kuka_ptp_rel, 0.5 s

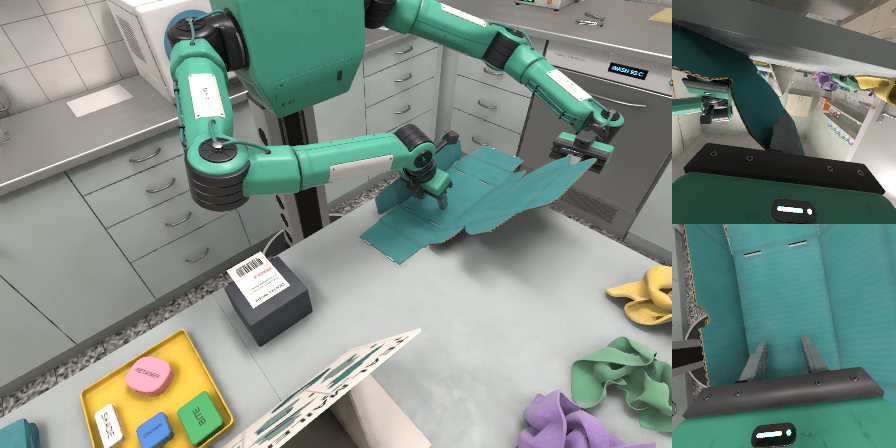R joints 80 20 -99 100 -94 55 -19, 503 81 18, -6 42 -90, 99 14 0, 49. L joints 51 51 -62 69 -20 65 -101, 681 275 94, 19 -98 -7, 98 19 0, 0. Torso joints 652. Camera 997 -460 625, -64 35 -68, 55 83 -10

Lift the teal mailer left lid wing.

R: GRIP(49.7)
L: PTP_REL {A1 0.05, A2 -0.29, A3 -0.01, A4 -0.60, A5 -0.06, A6 0.30, A7 -0.12}
